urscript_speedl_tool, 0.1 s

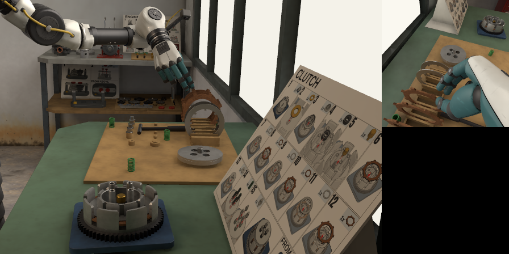R 0 231 1230, 50 87 2, 5 0 -100, 9, tips 15 35 124, 24 59 126, 7 59 125, -10 40 66, -22 39 59. Base. Camera 1175, 1 28 96, 100 -4 0

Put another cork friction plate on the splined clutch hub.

speedl(in_tool([-0.001, 0.004, 0.004, 0.00, 0.00, 0.00]), a=5)
rq_move(225)
set_thumb([-0.001, -0.024, 0.000])
set_index([0.000, 0.020, -0.010])
set_middle([0.000, 0.019, 0.000])
set_ring([0.000, 0.000, 0.000])
set_little([0.000, 0.000, 0.000])
set_base([0.000, 0.000, 0.00])
